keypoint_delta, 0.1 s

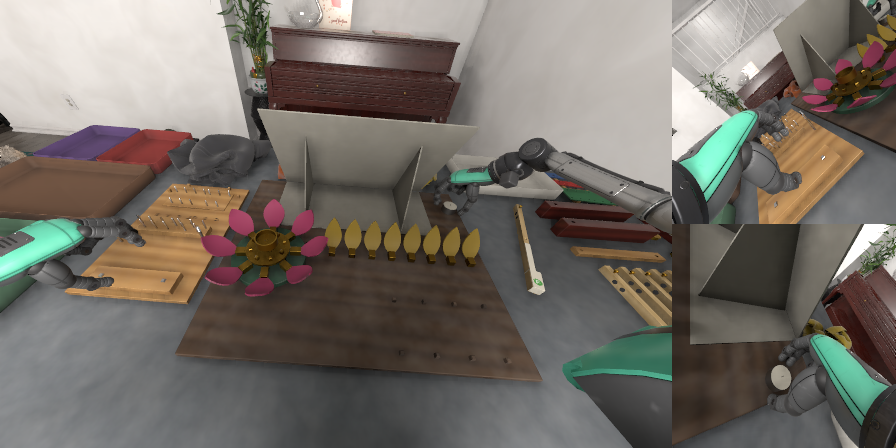R 354 398 496, 0 100 0, -72 0 69, 53, tips 15 13 125, 24 81 126, 6 81 126, -10 40 66, -21 40 59. L -348 332 226, 15 91 39, -33 42 -84, 58, tips 15 -10 124, 24 -84 125, 6 -83 126, -10 -41 66, -21 -39 60. Base. Camera 429, 4 70 71, 100 -6 0

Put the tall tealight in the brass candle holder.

R500500500494499506506499494t500507500i500494500m500494500r500500499l500500500 L500500500498502496501498504t500500500i500499500m500500500r500500500l500499499 B500500500
